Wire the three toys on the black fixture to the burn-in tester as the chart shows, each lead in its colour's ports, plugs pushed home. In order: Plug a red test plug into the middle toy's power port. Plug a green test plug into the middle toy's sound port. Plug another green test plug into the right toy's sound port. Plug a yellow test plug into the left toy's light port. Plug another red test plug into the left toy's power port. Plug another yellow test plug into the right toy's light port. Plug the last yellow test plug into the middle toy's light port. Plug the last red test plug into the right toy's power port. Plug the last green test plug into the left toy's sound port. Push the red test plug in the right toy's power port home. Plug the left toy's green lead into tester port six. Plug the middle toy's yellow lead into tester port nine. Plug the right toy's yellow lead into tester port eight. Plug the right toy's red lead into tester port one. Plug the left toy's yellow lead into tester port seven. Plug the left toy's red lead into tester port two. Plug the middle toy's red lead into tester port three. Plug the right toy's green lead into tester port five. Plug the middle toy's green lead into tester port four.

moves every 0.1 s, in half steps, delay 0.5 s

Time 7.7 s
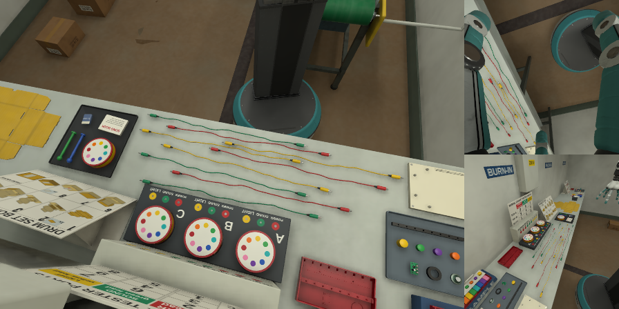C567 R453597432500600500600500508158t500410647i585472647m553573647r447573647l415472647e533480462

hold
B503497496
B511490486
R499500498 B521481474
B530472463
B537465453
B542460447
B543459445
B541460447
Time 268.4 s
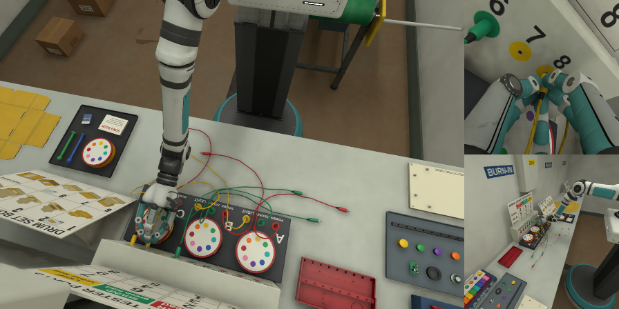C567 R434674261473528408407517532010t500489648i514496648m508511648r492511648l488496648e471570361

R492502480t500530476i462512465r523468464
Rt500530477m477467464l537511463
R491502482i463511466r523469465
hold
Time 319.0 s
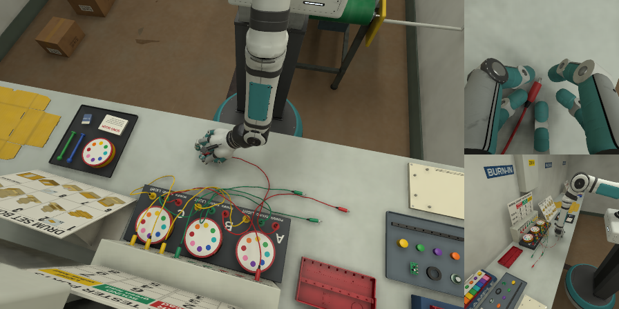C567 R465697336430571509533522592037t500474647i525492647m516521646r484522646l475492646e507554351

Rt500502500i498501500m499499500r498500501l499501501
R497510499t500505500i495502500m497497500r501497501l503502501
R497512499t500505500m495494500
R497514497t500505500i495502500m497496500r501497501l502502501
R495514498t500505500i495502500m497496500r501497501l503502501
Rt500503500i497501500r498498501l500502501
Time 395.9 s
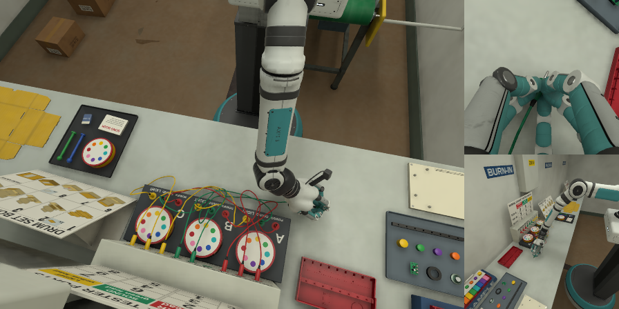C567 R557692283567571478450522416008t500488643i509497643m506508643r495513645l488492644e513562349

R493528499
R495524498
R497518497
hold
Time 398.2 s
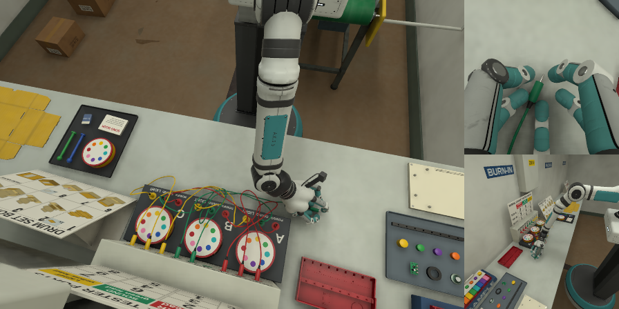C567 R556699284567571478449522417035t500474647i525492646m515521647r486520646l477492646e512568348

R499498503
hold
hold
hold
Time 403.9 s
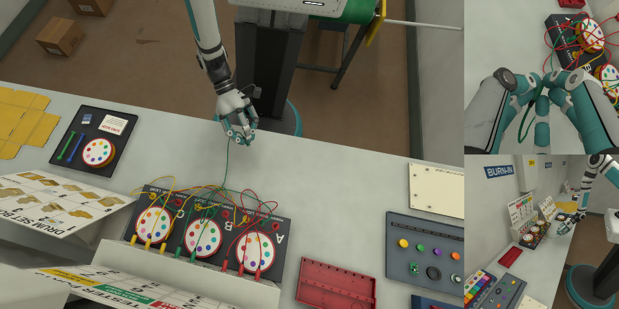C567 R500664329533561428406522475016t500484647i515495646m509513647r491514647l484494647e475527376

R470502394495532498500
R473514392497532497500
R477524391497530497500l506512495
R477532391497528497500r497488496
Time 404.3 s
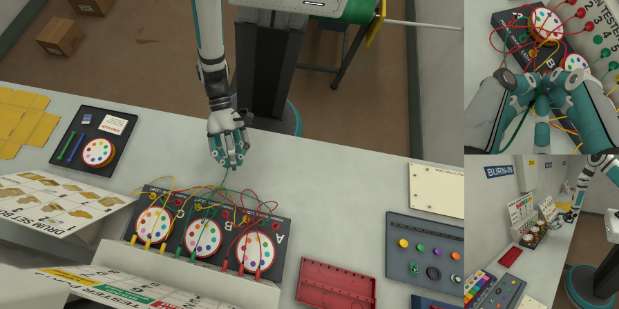C567 R491658307515558420403524500016t500484647i515495646m509513647r491514647l484494647e483524373

R477536391497526497500
R477538401497522499500r497487496
R480542418497516499500r497487495l506512494
R483540438497510499500
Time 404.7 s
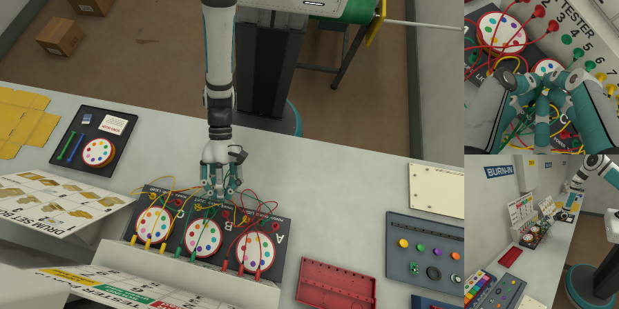C567 R484659283497556417406527522016t500484647i515495646m509513647r491514647l484494647e491528367

R486532456498506501500
R490522476
Rr497486495l506513495
R497506497
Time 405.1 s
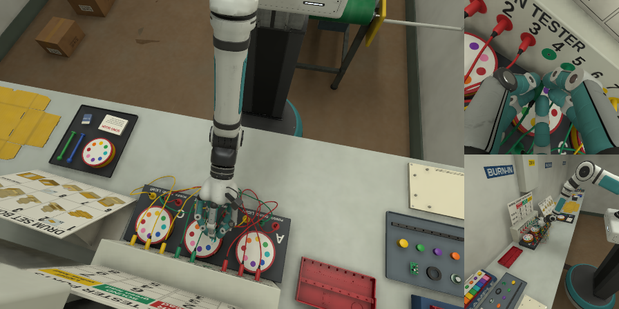C567 R479666261483554418412529538017t500484647i515495646m509513647r491514647l484494647e496541358

hold
hold
hold
R496504491l507513494
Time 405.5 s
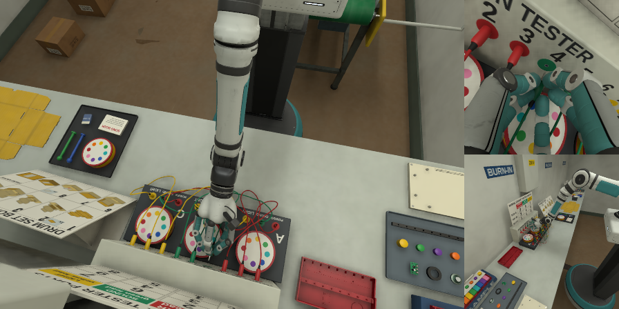C567 R477671254480553418414530541016t500484647i515495646m509513647r491514647l484494646e497551354

R494504485
R492504486l507514494
R493504488
R493504488r497485494
R495504489
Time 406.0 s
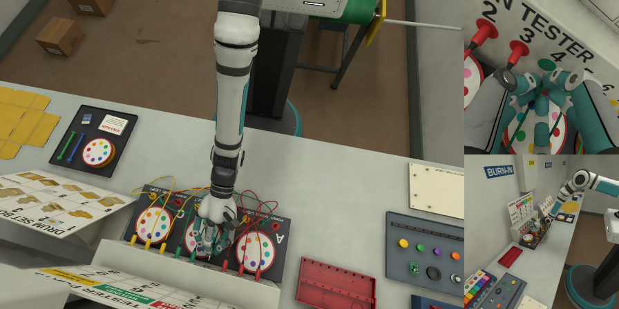C567 R477671254480553418414530541016t500484647i515495646m509513647r490514647l484494647e497551354

R495502489
R496502491
R495504493l508514493
hold
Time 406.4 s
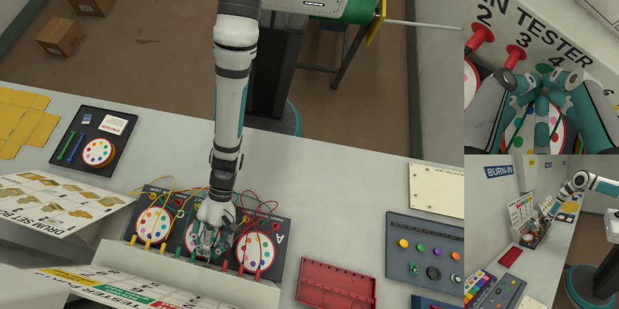C567 R476671251480553418414530541016t500484647i515495646m509513647r490514647l484494647e496552353

hold
R495498493
R494494491r497484494l508515493
R494494491496500500500l509515493
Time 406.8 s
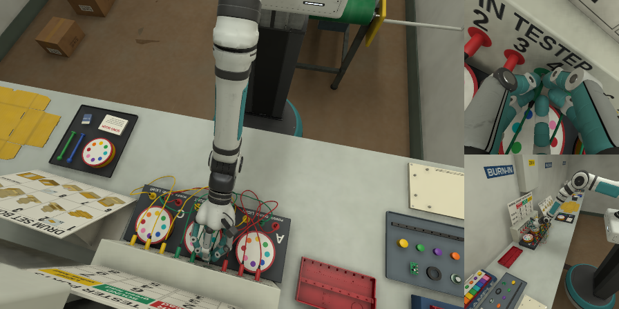C567 R476671250480553418414530541016t500484647i515495646m509513647r490514647l484494647e496553353

R494496491492500501500
R494500491484502504500
R494502491478502505500r498483493
R495504493478500505500l511514492
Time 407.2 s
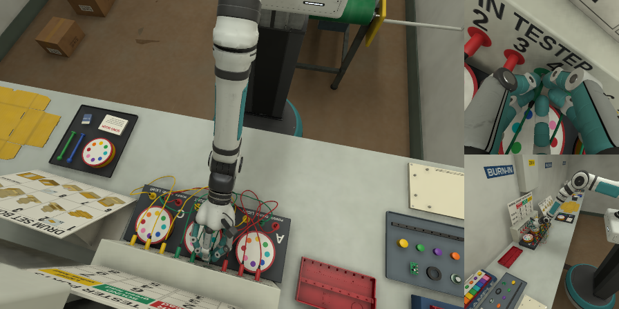C567 R476670250480553418414530541016t500484647i515495646m509513647r490514647l484494647e496553353

R495502493481500506500l512514491
R494502491488500503500
R494502491r499483492
Rr499482492l513514491
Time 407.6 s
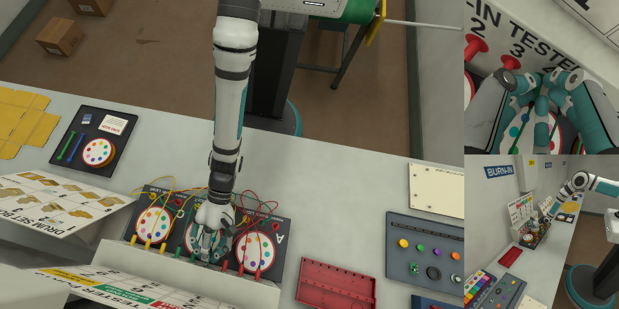C567 R475669249479550416413530540017t500484647i515495646m509513647r490514647l482495647e496554353

Rl513514490
hold
Rt500498500i502499500m501501500r498483492
R495502493496500502500t500495500i505498500m503504500r496486492l509513491
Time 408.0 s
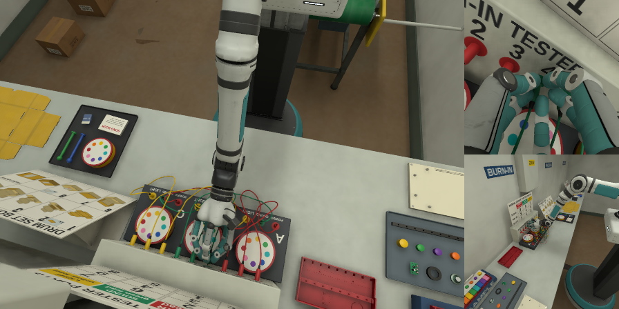C567 R476669249477538410412532536017t500484647i515495646m509513647r490514647l482495648e496558352

R496504495494500502500t500492500i508497500m505507500r493490493l505512491
R497508497493498505500t500492500i508497500m505507500r491492493l502511491
R500514500493498505500r491493494l501510492
R500520504493500505500r491493496
R501526508494500507500r491494498l501510496
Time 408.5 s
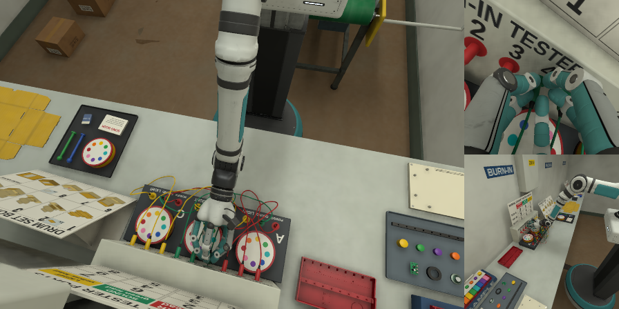C567 R475669249477538410413533536017t500484647i515495646m510513647r490514647l483495647e496558352

R503530512496498506500r491495499l500509498
R503530512499498503500r490496500l499509499
R501526508r490496501l497509500
Rr498502503l497503502
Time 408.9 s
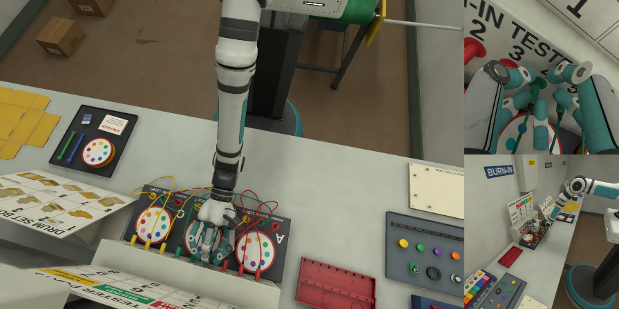C567 R475669248477533408411532533030t500475647i523492646m514520646r487516643l480494644e496561351

Rr501504503l497501502
Rr503504502l497499503
Rt500501500m500499500r505506501l497495503
Rt500505500i497501501m498497500r506502501l501493503
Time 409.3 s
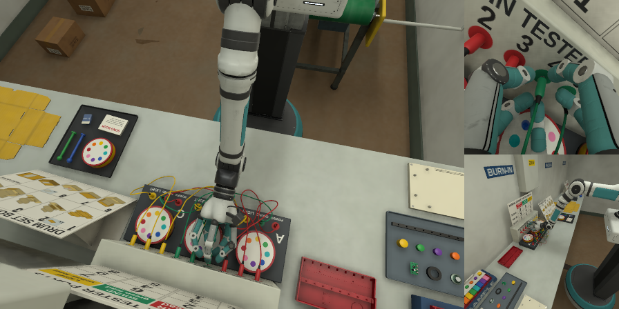C567 R476672250477528407410529531033t500474647i524492646m515521647r483514642l481498642e496566351

Rt500506500i496502501m497496500r505500501l504494502
Rt500506500i496502500m497496500r504498500l505497501
Rt500506500i494502500m497496500r504496500l506499500
Rt500506500i494502500m497496500r503496500l506501500
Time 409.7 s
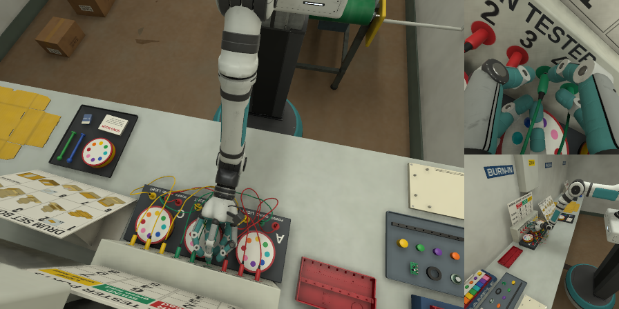C567 R476674250477528407410529532036t500474647i524492646m515521647r479517646l477502643e496566351

Rt500506500i494502500m497496500r503496500l506501500
Rt500506500i494502500m497496500r503496500l506502500
Rt500506500i494502500m497496500r503495500l506502500
Rt500506500i494502500m497495500r503495500l506502500
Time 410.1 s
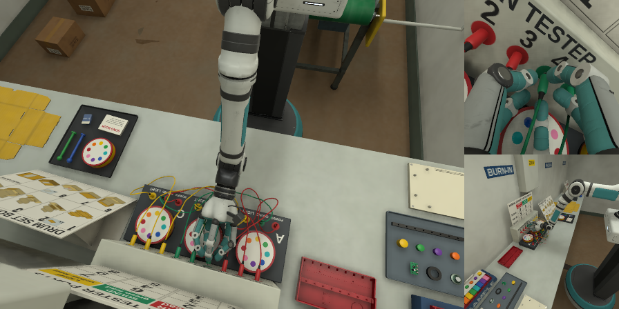C567 R476674250477528407410529532029t500479647i522493647m513518647r485520647l478494647e496566351

Rt500501499i493502499m496495499r503495499l506502499
Ri497501499m499499500r504495500l508502500
Rt500511494i486504492m492489493r507490493l513504492
Rt500523487i472509479m483477480r516478481l528509478
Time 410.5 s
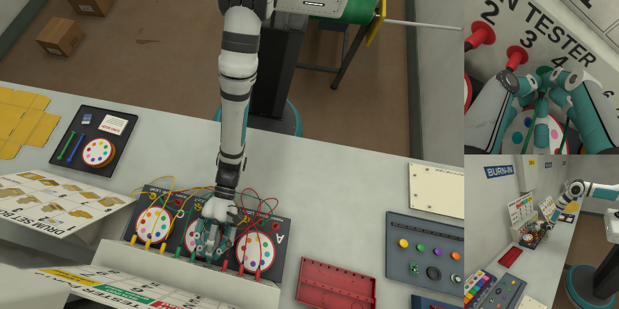C567 R476674250477528407410529532016t500487647i515495647m510513647r489515647l485495647e496566351

Rt500528481i464512469m478470470r521472471l535512467
R496504495t500524484i468510474m481474475r518475477l531510474
R495504493t500526481i465510470m479471471r520473473l533511470
R493504488t500529478i462511465m478468466r521470468l536511465
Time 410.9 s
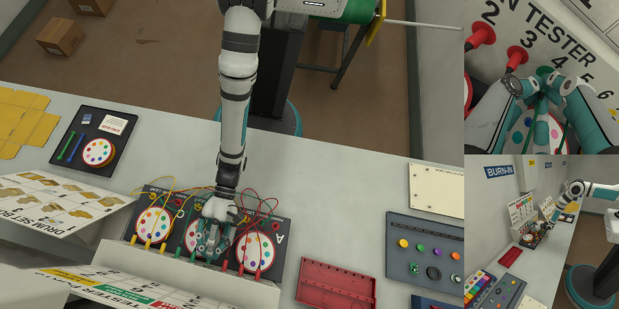C567 R476674250477528407410529531010t500488648i512496649m508511648r491512648l488496649e496566351

R491502484t500530476i461512462m477467463r522469465l538512462
R492502480m477467464
R490502476
R490500476i461511463
